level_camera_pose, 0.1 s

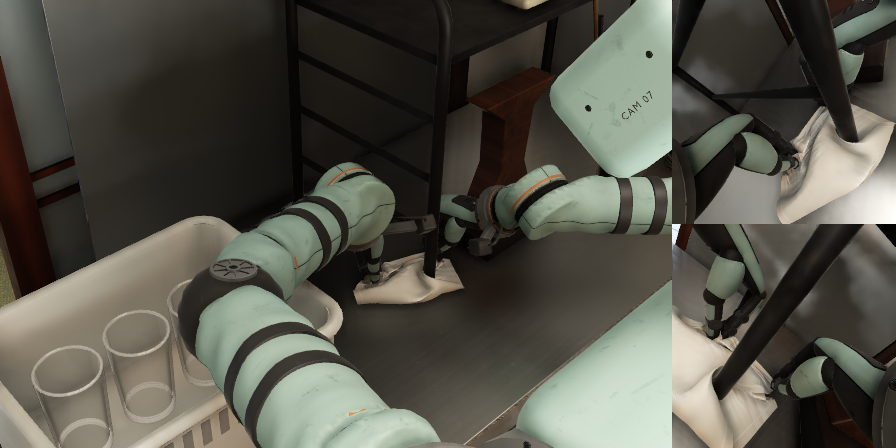R 125 740 959, -30 95 13, -54 -28 79, 0, tips 13 36 104, 15 44 106, 5 38 54. L 43 739 906, 18 98 -1, 16 -4 -99, 0, tips 13 -33 105, 19 -42 106, 3 -40 106. Camera 1604, 0 59 81, 100 1 0
R531685490470595513446472579000t500500500i500500500m500500500 L511685476518598499516496401000t500500500i500500500m500500500

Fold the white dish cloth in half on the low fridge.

Rt501505498i501491497 L510686476515599499518496402000t501489496i498509497m500503498
